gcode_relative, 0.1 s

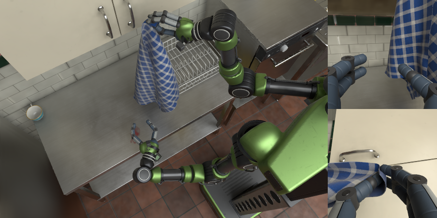R 580 324 1670, 70 70 14, -10 -10 99, 0, tips 0 -4 146, 12 5 147, -12 5 148. L 468 483 1166, 98 -19 8, -18 -98 -10, 51, tips 0 34 146, 12 -33 147, -12 -33 147. Camera 12 596 2360, 36 -19 -91, -51 -86 -3

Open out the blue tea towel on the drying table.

T2 G91 G1 X-0.4 Y0.0 Z-0.1 A0.0 B0.2 C0.0 S51.3
